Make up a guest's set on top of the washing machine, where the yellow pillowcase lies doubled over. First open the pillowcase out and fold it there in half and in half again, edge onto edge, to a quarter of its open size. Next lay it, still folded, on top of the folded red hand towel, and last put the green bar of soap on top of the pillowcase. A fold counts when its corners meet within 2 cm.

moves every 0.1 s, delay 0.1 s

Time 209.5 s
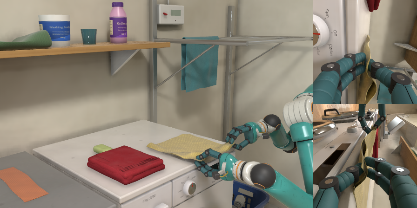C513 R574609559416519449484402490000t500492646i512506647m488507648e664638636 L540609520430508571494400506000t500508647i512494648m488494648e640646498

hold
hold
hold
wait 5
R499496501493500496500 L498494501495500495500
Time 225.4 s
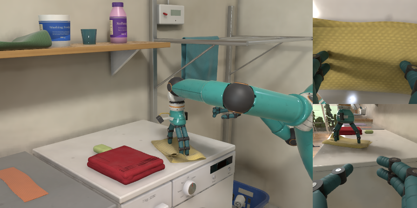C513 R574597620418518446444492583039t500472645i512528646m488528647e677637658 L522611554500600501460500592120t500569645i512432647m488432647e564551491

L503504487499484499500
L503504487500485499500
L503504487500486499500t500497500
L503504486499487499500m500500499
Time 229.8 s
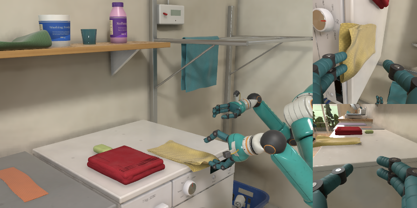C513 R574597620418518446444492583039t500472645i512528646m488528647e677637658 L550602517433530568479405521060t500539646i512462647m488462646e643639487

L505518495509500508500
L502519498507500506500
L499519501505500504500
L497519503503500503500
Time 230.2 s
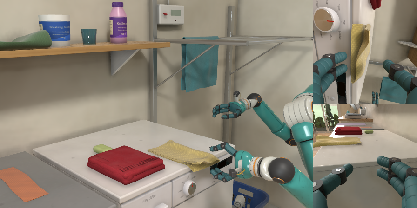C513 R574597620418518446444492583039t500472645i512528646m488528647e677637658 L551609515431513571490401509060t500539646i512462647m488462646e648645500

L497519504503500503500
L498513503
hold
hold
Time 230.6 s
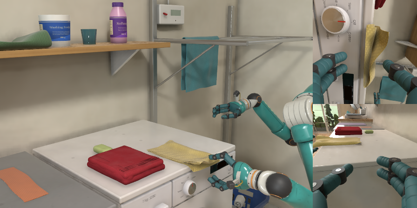C513 R574597620418518446444492583039t500472645i512528646m488528647e677637658 L550615516430508571494400505060t500539646i512462647m488462646e649647506

hold
L495499504
L490498509
L489498511
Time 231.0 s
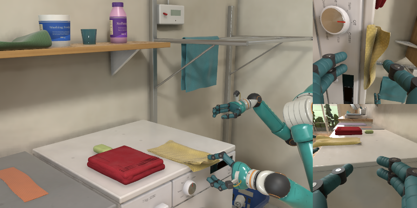C513 R574597620418518446444492583039t500472645i512528646m488528647e677637658 L548615518430508571494400505060t500539646i512462647m488462646e647648506

L489498510
L491499509
L492500508
L493500507
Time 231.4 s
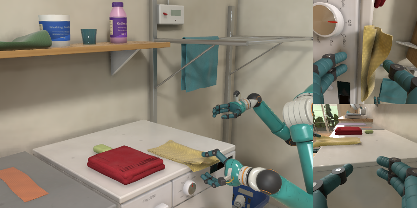C513 R574597620418518446444492583039t500472645i512528646m488528647e677637658 L544614522430508571494400505060t500539646i512462647m488462646e644649506

L494500506t500496500i500504500m500504500e492503504
L496499504t500495500i500505500m500505500
L499497501t500495500i500505500m500505500
L500497500t500495500i500505500m500505500
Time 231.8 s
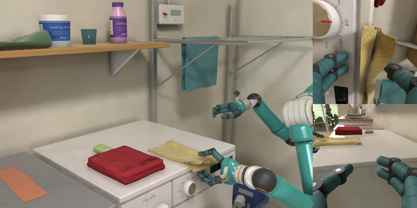C513 R574597620418518446444492583039t500472645i512528646m488528647e677637658 L542614523430508571494400505052t500535646i512466647m488466646e641649507

L500497499t500495500i500505500m500505500
L500497500t500495500i500505500m500505500
Lt500494500i500505500m500505500
L500498499t500494500i500506500m500505500
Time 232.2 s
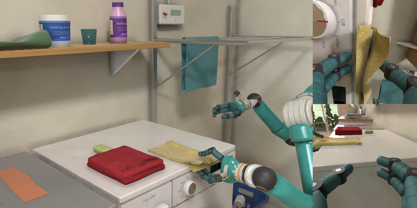C513 R574597620418518446444492583039t500472645i512528646m488528647e677637658 L542613523430508571494400505040t500529646i512472647m488472647e641649506

L500497499t500494500i500506500m500505500
L500497500t500494500i500506500m500505500
L501497500t500494500i500506500m500505500
L501497500t500494500i500506500m500505500
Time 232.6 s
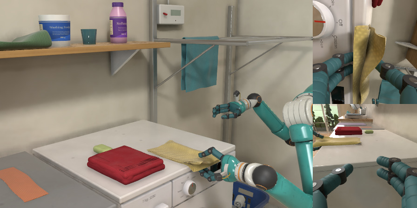C513 R574597620418518446444492583039t500472645i512528646m488528647e677637658 L543611523430508571494400505026t500521646i512479647m488478647e641649505

L500497500t500494500i500506500m500505500
L500497500t500494500i500506500m500505500
L500497499t500494500i500506500m500505500
L500497499t500494500i500506500m500505500
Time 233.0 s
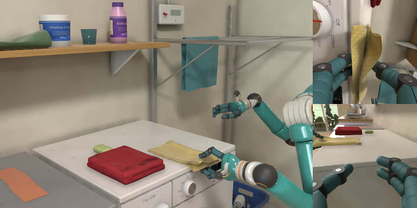C513 R574597620418518446444492583039t500472645i512528646m488528647e677637658 L543610523430508571494400505012t500514646i512486647m488484647e640649505

L500497500t500494500i500506500m500505500
L500497500t500494500i500506500m500505500
L500498500t500494500i500506500m500505500
L500498500t500494499i500507499m500505500
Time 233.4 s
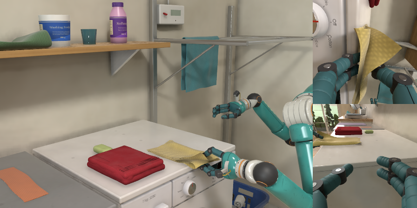C513 R574597620418518446444492583039t500472645i512528646m488528647e677637658 L543609523430508571494400505002t500508646i512491648m488488647e640648504

L500498500t500493499i500508499m500506500
L500500500t500497498i500509498m500507499
Lt500497498i500504498m500509498
L500501500m500509498
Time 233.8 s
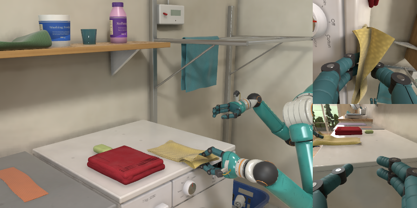C513 R574597620418518446444492583039t500472645i512528646m488528647e677637658 L543609523430508571494400505001t500510647i512493649m488491648e640648504

L500501500m500509498
Lt500494498i500506498m500505498
Lt500489495i500510496m500508496
Lt500484492i500514494m500511494
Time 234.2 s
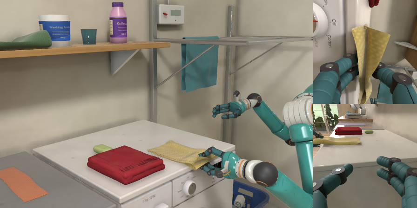C513 R574597620418518446444492583039t500472645i512528646m488528647e677637658 L543609523430508571494400505001t500510647i512492648m488492648e640648504

Lt500482491i500515493m500513493
Lt500483492m500513494
hold
hold
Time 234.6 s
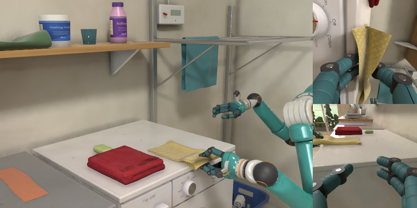C513 R574597620418518446444492583039t500472645i512528646m488528647e677637658 L543609523430508571494400505000t500510647i512493648m488492648e640648504

hold
hold
hold
hold
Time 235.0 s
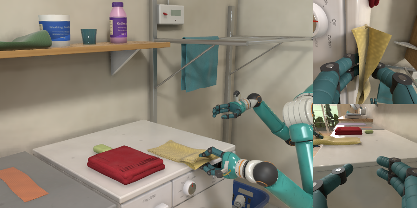C513 R574597620418518446444492583039t500472645i512528646m488528647e677637658 L543609523430508571494400505000t500510647i512493648m488492648e640648504

L497487502495500495500
L494473504490499490500
L491466505488499489500e463474449
L490465507488499489500e455466450
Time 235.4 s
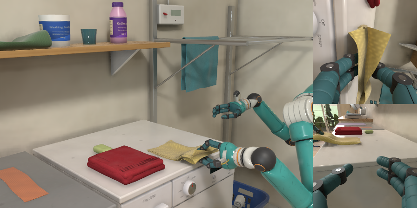C513 R574597620418518446444492583039t500472645i512528646m488528647e677637658 L541600525432524569482403516000t500510647i512493648m488492648e631642489

L488466509488499489500e450458452
L486467511488499489500e447450457
L484467513489499489500
L482466516490500490500
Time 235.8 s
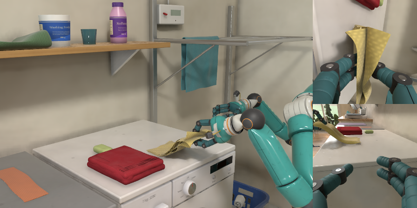C513 R574597620418518446444492583039t500472645i512528646m488528647e677637658 L535587529438547562466412533000t500510647i512493648m488492648e609620470

L481466518490500490500
L480468519490500491500
L478470521491500492500
L477473522492500493500
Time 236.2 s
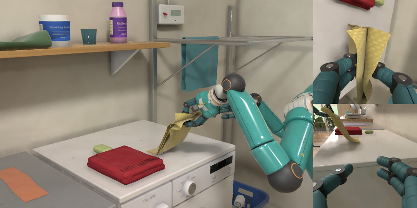C513 R574597620418518446444492583039t500472645i512528646m488528647e677637658 L526574537446564554454423545000t500510647i512493648m488492648e587593466

L477474521493500493500
L478475520493500494500
L487485513495500496500
hold
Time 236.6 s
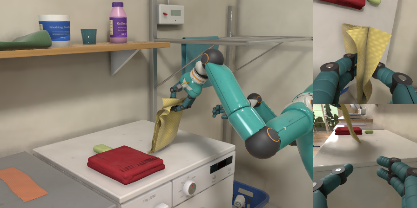C513 R574597620418518446444492583039t500472645i512528646m488528647e677637658 L518565545453574548447433552000t500510647i512493648m488492648e575574472

hold
L500500499
hold
hold
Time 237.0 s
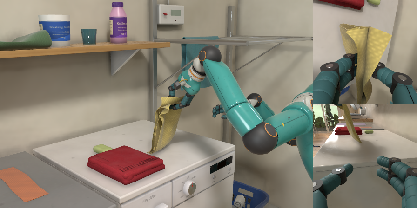C513 R574597620418518446444492583039t500472645i512528646m488528647e677637658 L518565545453574548447433552000t500510647i512493648m488492648e575574472

hold
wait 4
L494494504
L488487509501500501500
L487483512
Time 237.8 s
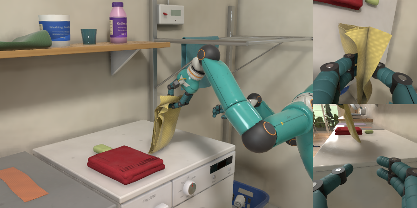C513 R574597620418518446444492583039t500472645i512528646m488528647e677637658 L515562547452574548448432552000t500510647i512493648m488492648e573571474

L487483511501500501500
L487483511501500501500
L486483510502500502500
L484484507
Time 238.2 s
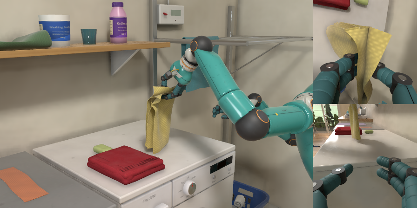C513 R574597620418518446444492583039t500472645i512528646m488528647e677637658 L509555551451572549449431551000t500510647i512493648m488492648e569564478

L482484503502500502500
L480484498503500503500
L478485493504499504500
L477486491504499504500
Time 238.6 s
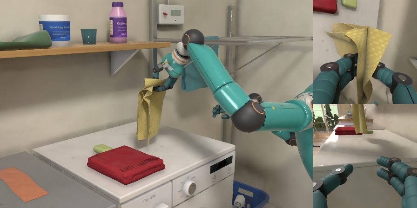C513 R574597620418518446444492583039t500472645i512528646m488528647e677637658 L500548551449568552451427548000t500510647i512493648m488492648e568560481

L476487489504500504500
L474490488504500504500
L474493486503500504500
L473496484503500504500
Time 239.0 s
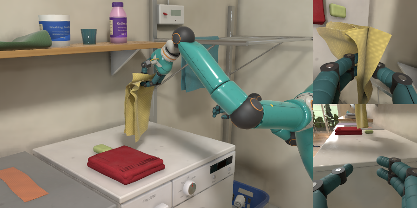C513 R574597620418518446444492583039t500472645i512528646m488528647e677637658 L489543546445563555455422544000t500510647i512493648m488492648e567558483

L473498483504499504500
L473500482504499504500
L472500482504500504500
L472500482504500504500
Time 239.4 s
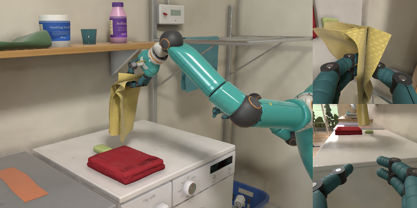C513 R574597620418518446444492583039t500472645i512528646m488528647e677637658 L477542538442556559460417539000t500510647i512493648m488492648e566557484

L474500483503500504500
L477501485503500504500
L481501487503500503500
L483502487502499502500
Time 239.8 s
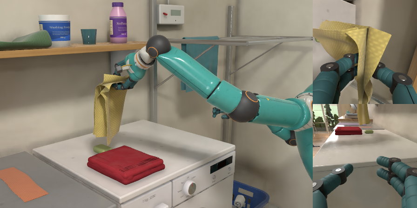C513 R574597620418518446444492583039t500472645i512528646m488528647e677637658 L467542531439551561464414535000t500510647i512493648m488492648e565554487

L483501488502499502500
L485501489502500502500
L487501490502500502500
L492501494
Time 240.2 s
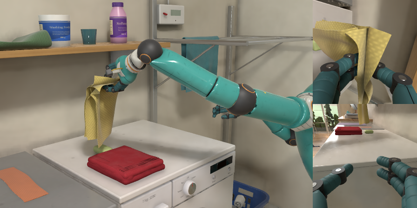C513 R574597620418518446444492583039t500472645i512528646m488528647e677637658 L460543526438547563466412533000t500510647i512493648m488492648e563549491

L497500497500499501500
hold
L500500500
hold
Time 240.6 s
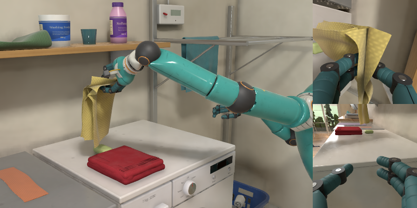C513 R574597620418518446444492583039t500472645i512528646m488528647e677637658 L460543525437547562467412532000t500510647i512493648m488492648e563549491

hold
hold
hold
hold
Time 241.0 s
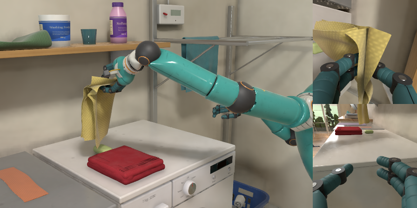C513 R574597620418518446444492583039t500472645i512528646m488528647e677637658 L460543525437547562467412533000t500510647i512493648m488492648e563549491

hold
hold
hold
L501505500
L502510499500500499500
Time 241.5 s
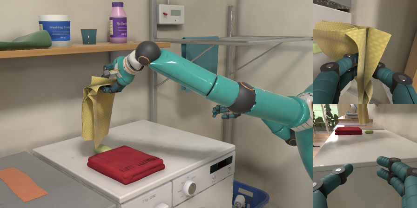C513 R574597620418518446444492583039t500472645i512528646m488528647e677637658 L460544525437547562467412533000t500510647i512493648m488492648e564550491

L503512498499500498500
L505512498
L506510497498501498500
R500500500 L507508494498501498500
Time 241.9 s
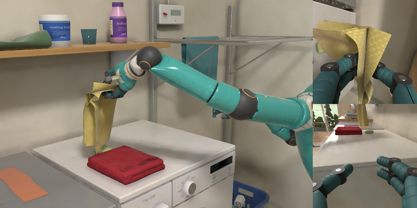C513 R574597620418518446444492583039t500472645i512528646m488528647e677637658 L462549524439549561464413534000t500510647i512493648m488492648e564554488

L508507494497500498500
L508508493497500497500
L508508493498500497500
L507507494498500498500
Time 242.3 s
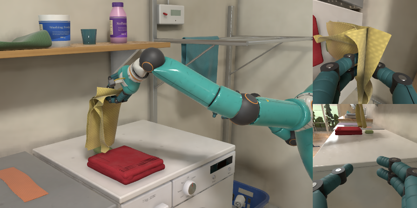C513 R574597620418518446444492583039t500472645i512528646m488528647e677637658 L465552521440554560461416537000t500510647i512493648m488492648e565558485

L504504496
L501501499499500499500
hold
hold
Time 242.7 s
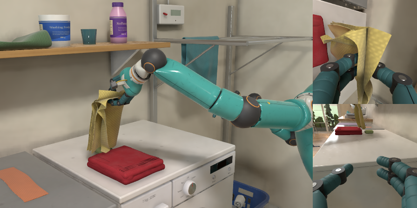C513 R574597620418518446444492583039t500472645i512528646m488528647e677637658 L466553520441556559460417539000t500510647i512493648m488492648e566558484

hold
hold
hold
hold
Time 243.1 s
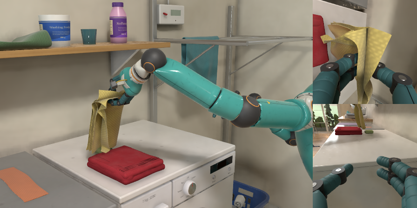C513 R574597620418518446444492583039t500472645i512528646m488528647e677637658 L466553520441556559460417539000t500510647i512493648m488492648e566558484

hold
hold
hold
hold
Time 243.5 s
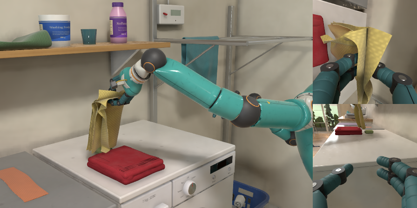C513 R574597620418518446444492583039t500472645i512528646m488528647e677637658 L466553520441556559460417539000t500510647i512493648m488492648e566558484

hold
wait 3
L497493502501500501500
L494487503502500502500
L493484505503500503500
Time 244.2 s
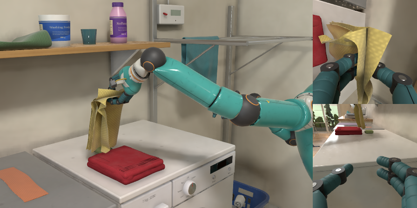C513 R574597620418518446444492583039t500472645i512528646m488528647e677637658 L465550521441554559461416538000t500510647i512493648m488492648e565556486

L492486505503500503500
L491490505503500503500
L489494506503500503500
L487497508503500503500
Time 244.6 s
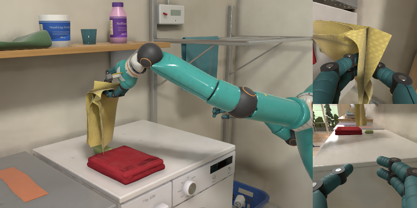C513 R574597620418518446444492583039t500472645i512528646m488528647e677637658 L461546523439549562465413534000t500510647i512493648m488492648e564551490

L486499508503500504500
L486500508503499504500
L488500507504499504500
L492500504
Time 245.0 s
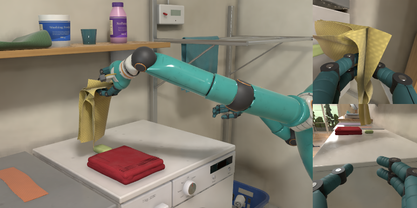C513 R574597620418518446444492583039t500472645i512528646m488528647e677637658 L455546527436542564469409529000t500510647i512493648m488492648e563548494

hold
hold
hold
hold
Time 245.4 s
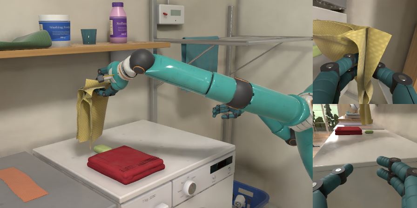C513 R574597620418518446444492583039t500472645i512528646m488528647e677637658 L454546527435542564470409529000t500510647i512493648m488492648e562547495

hold
hold
hold
hold
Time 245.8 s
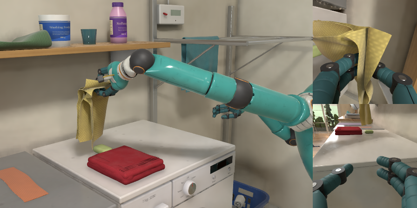C513 R574597620418518446444492583039t500472645i512528646m488528647e677637658 L454546527435542564470409529000t500510647i512493648m488492648e562547495

hold
hold
L500506500
L500512500499500500500
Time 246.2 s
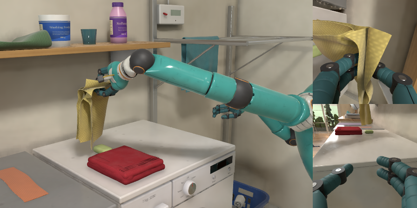C513 R574597620418518446444492583039t500472645i512528646m488528647e677637658 L454547527435542564470409529000t500510647i512493648m488492648e562548494

L500514499499500499500
L500513498
L502512498499500499500
L505510497499500499500
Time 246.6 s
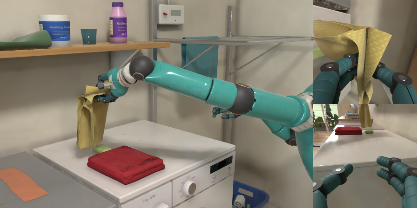C513 R574597620418518446444492583039t500472645i512528646m488528647e677637658 L455553527436543563469410530000t500510647i512493648m488492648e563551491

L508507497499501498500
L509505496499501498500
L510504496498500498500e507507489
L511504495498500498500
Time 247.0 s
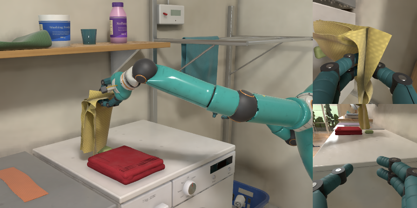C513 R574598620418518446444492583039t500472645i512528646m488528647e677637658 L458555525437546563467411532000t500510647i512493648m488492648e565556486

L511503496498500498500
L511501496498500498500
L511501496498500498500
L512501496498500498500
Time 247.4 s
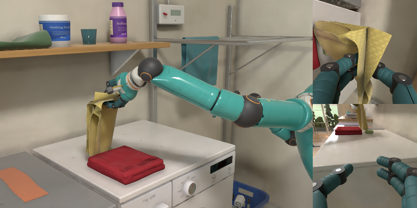C513 R574597620418518446444492583039t500472645i512528646m488528647e677637658 L463556523439550561464413535000t500510647i512493648m488492648e567559482

L511501496498500498500
L510501496498500498500
L506500498
L503500500
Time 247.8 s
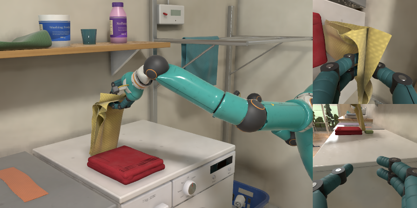C513 R574597620418518446444492583039t500472645i512528646m488528647e677637658 L467556522440553560462415537000t500510647i512493648m488492648e569560480

hold
hold
hold
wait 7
L505503494496500496500
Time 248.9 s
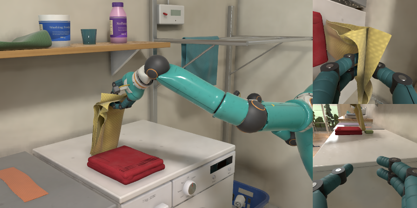C513 R574597620418518446444492583039t500472645i512528646m488528647e677637658 L468556522440553560462415537000t500510647i512493648m488492648e569561480

L510507488492500492500
L513508487491500490500
L513508487490500490500
L512508487490501491500
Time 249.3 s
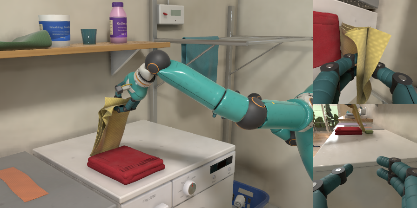C513 R574597620418518446444492583039t500472645i512528646m488528647e677637658 L473560517447567552452426547000t500510647i512493648m488492648e568558481

L512509488491501491500
L512511487493500492500
L511511488494500495500
L510512488496500496500
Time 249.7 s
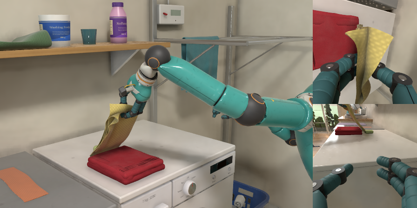C513 R574597620418518446444492583039t500472645i512528646m488528647e677637658 L478564511456578545445437555000t500510647i512493648m488492648e569557481

L510513488496500496500
L510514488496500496500
L509512489497500497500
L506507493
